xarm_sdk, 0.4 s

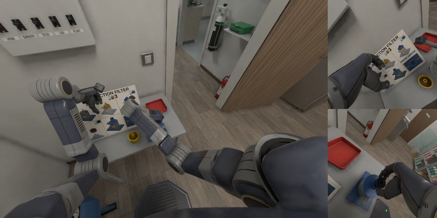R 494 -62 147, 0 0 -100, 19 -98 0, 32, tips 15 23 125, 24 69 126, 6 69 125, -10 40 66, -22 39 60. L 523 200 334, 0 0 -100, -100 0 0, 44, tips 15 -17 124, 24 -76 125, 7 -76 125, -10 -40 66, -21 -39 60. Base. Camera 108 -18 750, 61 -16 -78, -25 -97 0
right.set_servo_cartesian([493.8, -61.5, 146.7, 180.0, 0.1, 11.1])
right.set_gripper_position(280)
right.move_thumb(14.7, 22.6, 124.6)
right.move_index(23.9, 69.2, 125.5)
right.move_middle(6.4, 69.3, 125.4)
right.move_ring(-9.9, 39.9, 66.0)
right.move_little(-21.5, 39.0, 59.8)
left.set_servo_cartesian([523.4, 199.6, 334.3, 179.9, 0.0, -90.0])
left.set_gripper_position(392)
left.move_thumb(14.9, -17.2, 124.3)
left.move_index(23.7, -76.4, 125.4)
left.move_middle(6.8, -76.4, 125.2)
left.move_ring(-10.0, -40.0, 66.2)
left.move_little(-21.4, -39.0, 59.7)
base.move(0.0, 0.0, 0.0)

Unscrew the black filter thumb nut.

right.set_servo_cartesian([492.8, -61.2, 146.0, 179.9, 0.2, 22.1])
right.set_gripper_position(123)
right.move_thumb(15.7, 38.9, 120.7)
right.move_index(23.1, 62.1, 123.8)
right.move_middle(5.6, 62.2, 122.7)
right.move_ring(-9.9, 39.9, 63.0)
right.move_little(-20.5, 39.0, 56.8)
left.set_servo_cartesian([523.3, 199.3, 334.5, 179.9, 0.0, -90.0])
left.set_gripper_position(393)
left.move_thumb(15.1, -17.0, 124.3)
left.move_index(23.7, -76.5, 125.4)
left.move_middle(6.8, -76.4, 125.1)
left.move_ring(-10.0, -40.1, 66.6)
left.move_little(-21.1, -39.2, 60.1)
base.move(0.1, -0.1, 0.0)
